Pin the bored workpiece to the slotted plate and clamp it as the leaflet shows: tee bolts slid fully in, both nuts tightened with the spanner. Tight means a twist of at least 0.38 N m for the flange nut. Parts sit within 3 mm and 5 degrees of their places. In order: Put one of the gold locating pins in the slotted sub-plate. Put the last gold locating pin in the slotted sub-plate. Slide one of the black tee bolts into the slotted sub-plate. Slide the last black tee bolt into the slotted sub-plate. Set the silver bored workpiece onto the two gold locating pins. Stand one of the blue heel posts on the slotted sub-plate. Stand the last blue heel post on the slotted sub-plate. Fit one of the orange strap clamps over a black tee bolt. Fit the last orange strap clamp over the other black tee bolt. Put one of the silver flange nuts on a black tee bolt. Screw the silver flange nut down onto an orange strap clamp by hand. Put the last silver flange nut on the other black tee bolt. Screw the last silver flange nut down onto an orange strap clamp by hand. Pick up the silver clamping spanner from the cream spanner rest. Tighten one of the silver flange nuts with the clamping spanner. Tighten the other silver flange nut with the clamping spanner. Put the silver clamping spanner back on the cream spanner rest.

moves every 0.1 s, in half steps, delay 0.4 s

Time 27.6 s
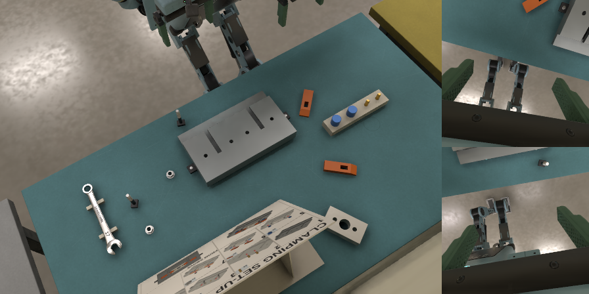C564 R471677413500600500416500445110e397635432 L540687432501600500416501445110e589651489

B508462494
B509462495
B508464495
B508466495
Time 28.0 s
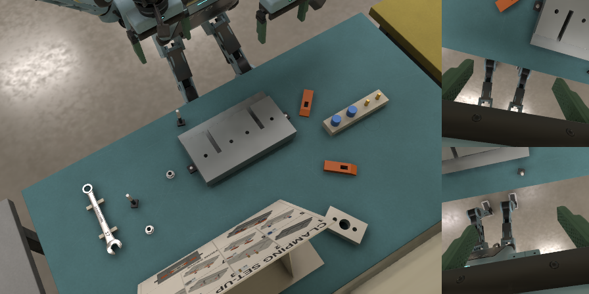C564 R457677401500600500415500447110e383635421 L527688419501600500415501447110e577651476

B507468495
B507470496
B506473496
B505476497
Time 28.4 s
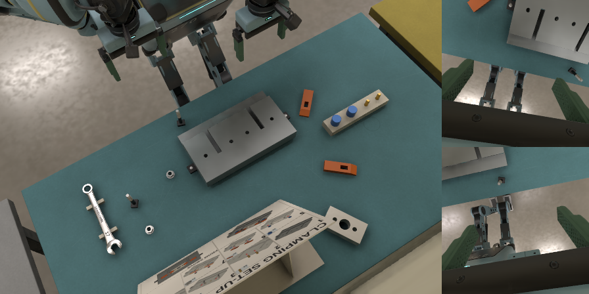C564 R443677389500600500414500448110e370635411 L513688406501600500415501448110e564651462

B504479497
B504483497
B503487498
B502490499
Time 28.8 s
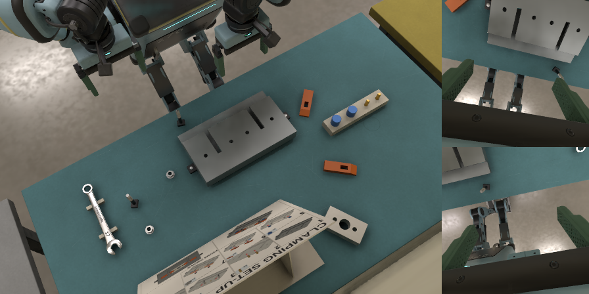C564 R432677380500600500414500449110e359635402 L502688396501600500414501449110e554651451

B501494499
hold
hold
hold
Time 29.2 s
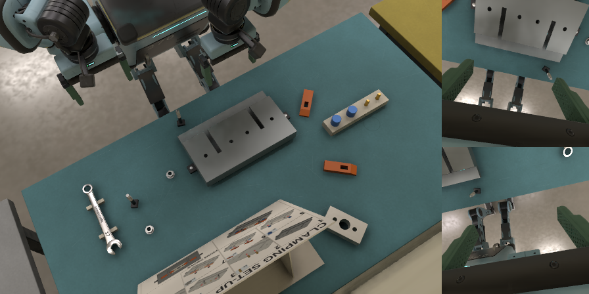C564 R426677375500600500413500450110e353635398 L496688390501600500413501450110e548651445

hold
hold
hold
hold
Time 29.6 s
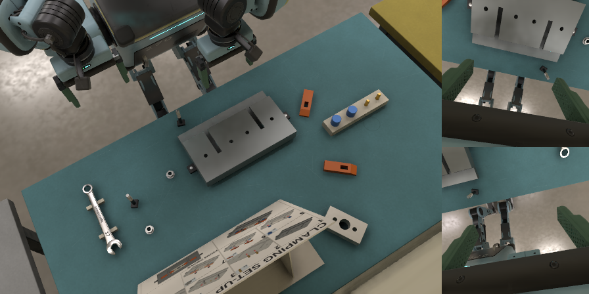C564 R424677374500600500413500450110e352635397 L495688390501600500413501450110e547651444

R486500493 L516504502500496500460
R468500482 L535508504500492500460
R447500470 L566514507500486500460
R433500462 L592520511500482500460
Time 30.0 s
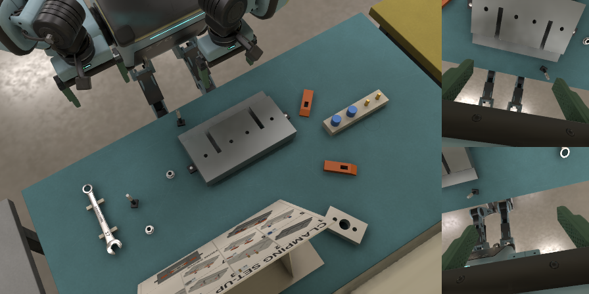C564 R424677374500600500413500450110e352635397 L495688390501600500413501450110e547651444

R442500466 L610524513500478500460e564522551
R460500477 L619526514500474500470e560522556
R481500489 L620524515500474500500e556526557
L620526515500474500500e550530550
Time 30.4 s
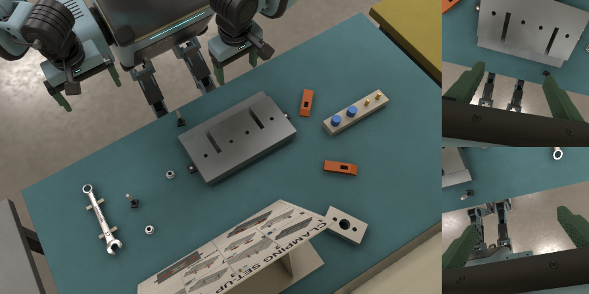C564 R418677370500600500413500450110e347639396 L502689390501600500416501445074e552653447

R500498500 L619526514500474500500e543528550
L619526514500474500500e538528548
L619526512501476498500e532528542
L621526513501476498500e527526538
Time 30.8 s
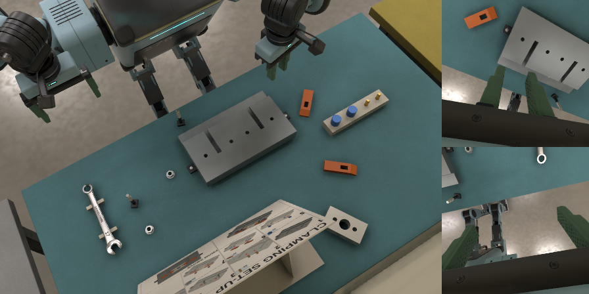C564 R408677365500600500413500450110e341645395 L527695394500600500428500431030e565658459

L619528514500474500500e524524534
L616532515500474500500
L615540513501476498500
L611550511501478498500
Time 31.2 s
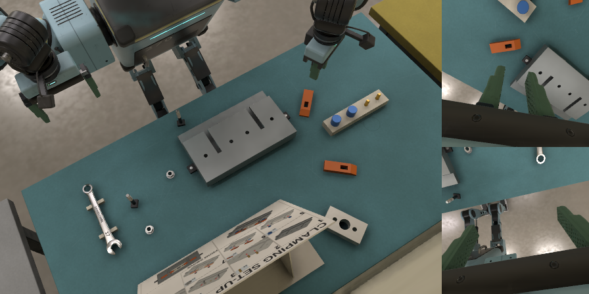C564 R408677365500600500413500450110e341645395 L553700397500600500442500418030e574665469

L603564510499478497500
L590578510498480499500
L566590507500486500500e511534506
L539594504501492498500
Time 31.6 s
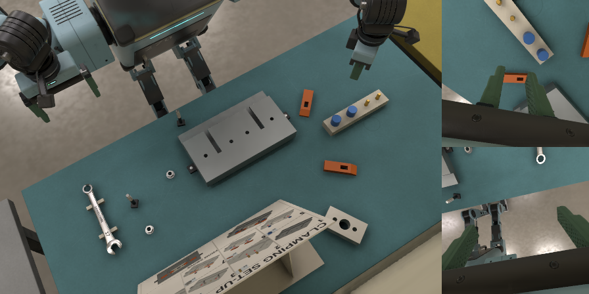C564 R408677365500600500413500450110e341645395 L579707400500600500459500409030e578671475

L519572501499496497500
L506546500
L498522499
hold
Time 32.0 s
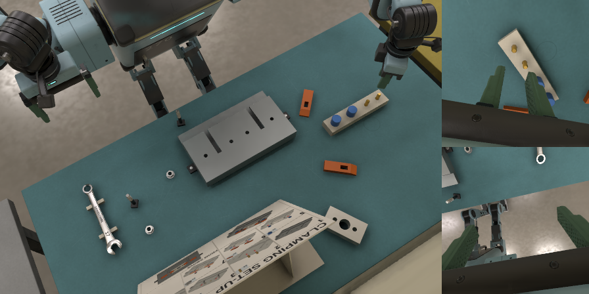C564 R409677365500600500413500450110e341645395 L598724402500600500472500404030e581678477

hold
hold
L500512500
L500522500
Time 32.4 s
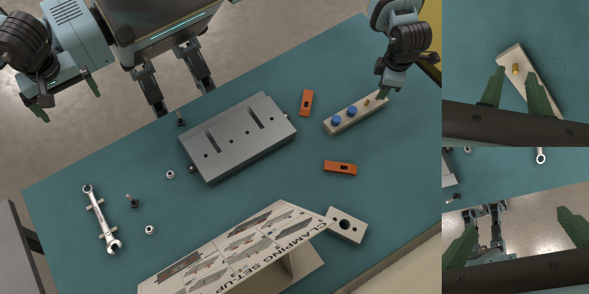C564 R408677365500600500413500450110e341645395 L600735403501600500473500404030e582683478

L500528500
L500524500
L500516500
hold
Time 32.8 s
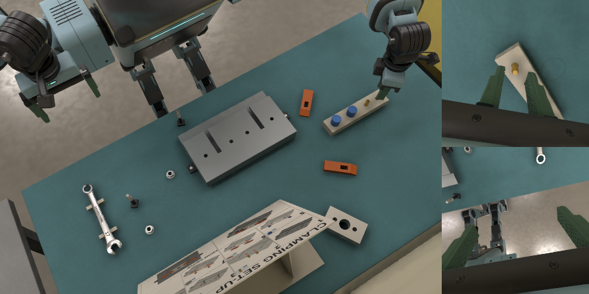C564 R408677365500600500413500450110e341645395 L600736403501600500473500404030e583683478

hold
L500500500500500500478
hold
hold
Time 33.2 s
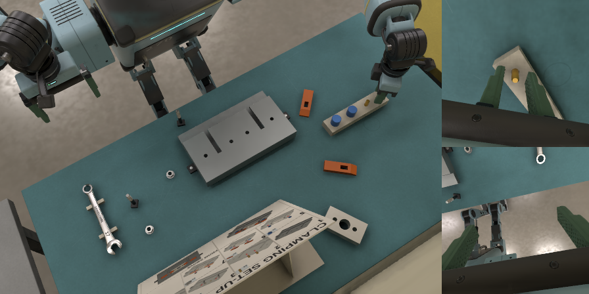C564 R408677365500600500413500450110e341645395 L600741403501600500473500404030e583685479

hold
hold
hold
L500482500
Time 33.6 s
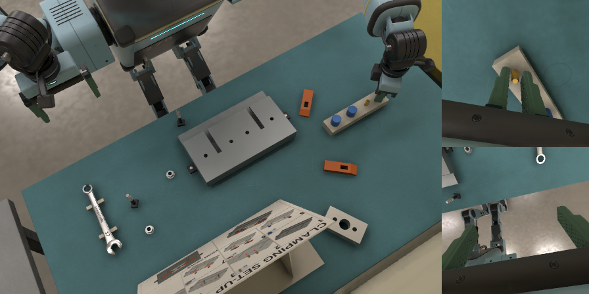C564 R408677365500600500413500450110e341645395 L600741403501600500473500404010e583685479

L498462499
L484438496
L465426491
L431436479e488464485
L400460470e487468478
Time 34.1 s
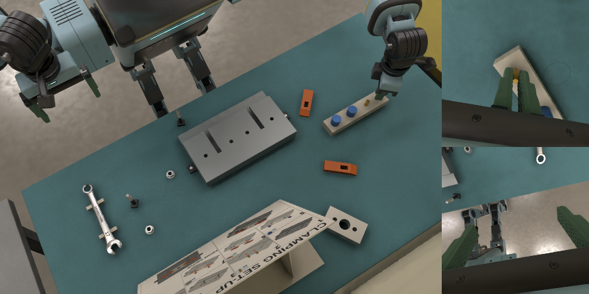C564 R409677365500600500413500450110e341645395 L600739402501600500473500404009e583685479

L387484467e487480472
L381496464e485488460
L379500464e481486459
L378498466
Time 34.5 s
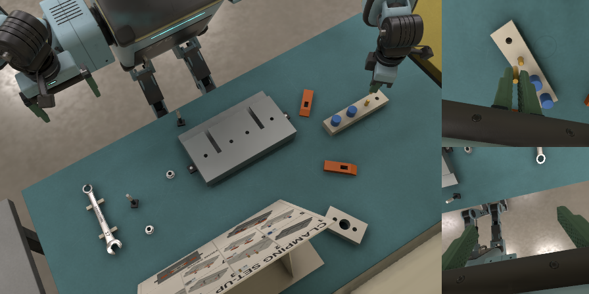C564 R408677365500600500413500450110e341645395 L589725399501600500473500404009e581679477

L378498466
L379500464
L378502466e460484436
L378500466e453482436
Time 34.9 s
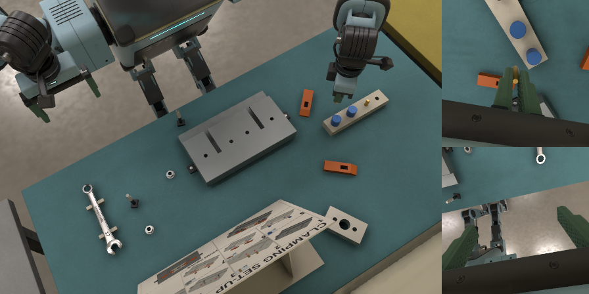C564 R408677365500600500413500450110e341645395 L563724392501600500474500404009e578675469

L379498464e446484433
L379500464e440490431
L379500464e435492433
L381504464e428492435
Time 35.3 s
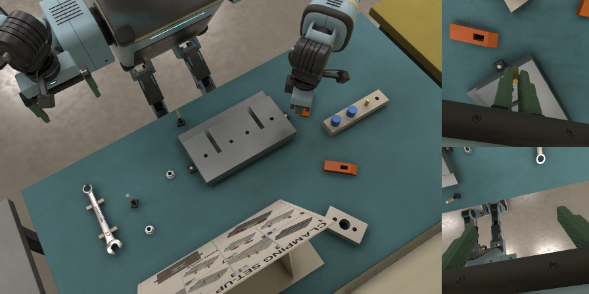C564 R408677365500600500413500450110e341645395 L537724384501600500473500404009e571672456

L390514468e430498442
L407524474
L442532483
L477530492
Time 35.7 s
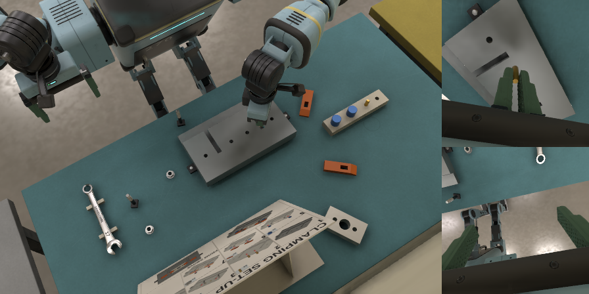C564 R408677365500600500413500450110e341645395 L511724376501600500474500404009e558669441

L496520499
hold
hold
hold
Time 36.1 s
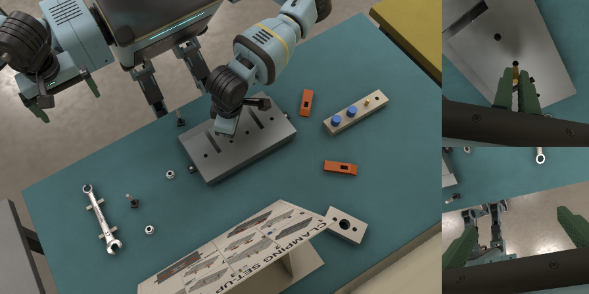C564 R408677365500600500413500450110e341645395 L494730371501600500474500404009e545670430

L503508499
L503516499
L502520501502500501500
L500518500
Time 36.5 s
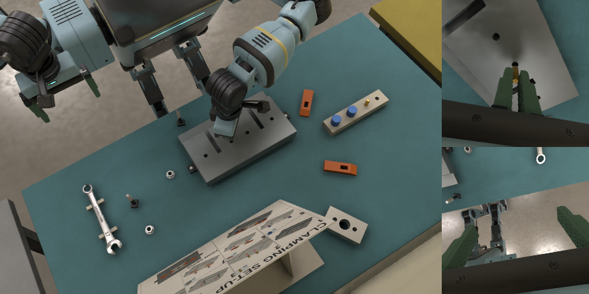C564 R408677365500600500413500450110e341645395 L494731371501600500473500404009e545672430

L500516500
L502518501
L500518500
L501518498
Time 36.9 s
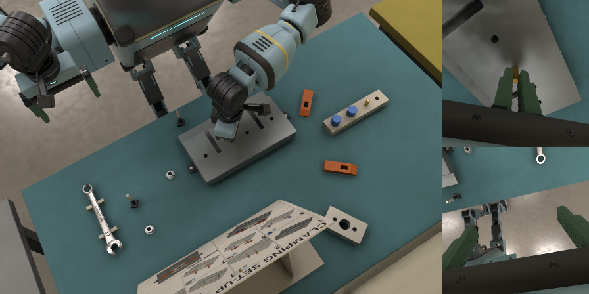C564 R408677365500600500413500450110e341645395 L494735371500600500473500404009e545673429

hold
L502504501
hold
hold
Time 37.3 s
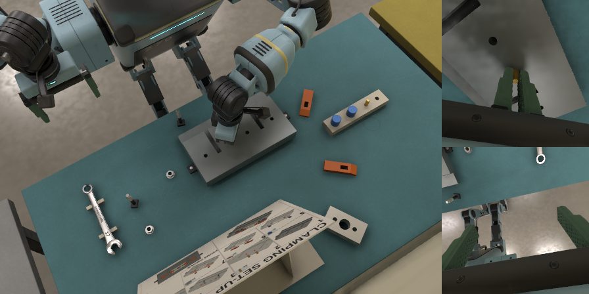C564 R408677365500600500413500450110e341645395 L494738371500600500473500404009e546675429

L500502500500500500515
hold
L500502500
hold
L500490500
